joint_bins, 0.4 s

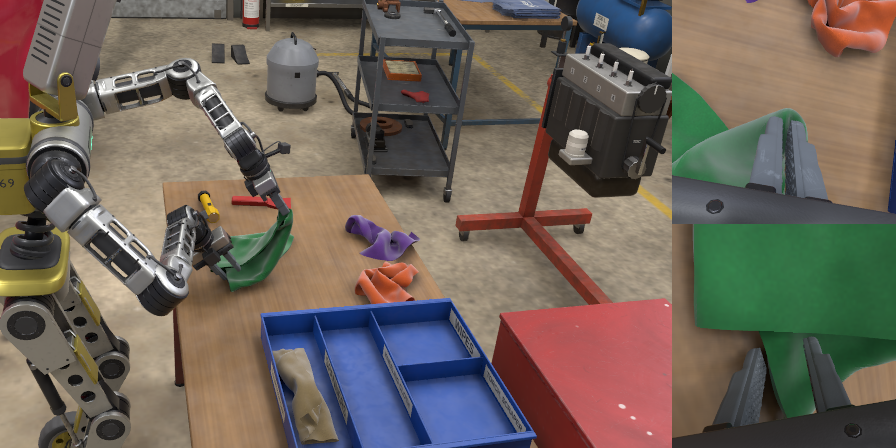R joints 46 26 -81 112 17 -80 -9, 426 -21 29, 56 15 -82, 83 0 56, 32. L joints 105 5 -109 81 75 -68 83, 557 -29 208, 53 1 -85, 1 -100 0, 5. Torso joints 432. Base. Camera 224 -1705 1130, 24 84 -49, 97 -23 7

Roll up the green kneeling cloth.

135 126 140 115 171 127 112 74 129 152 129 148 127 148 92 16 128 128 128 128
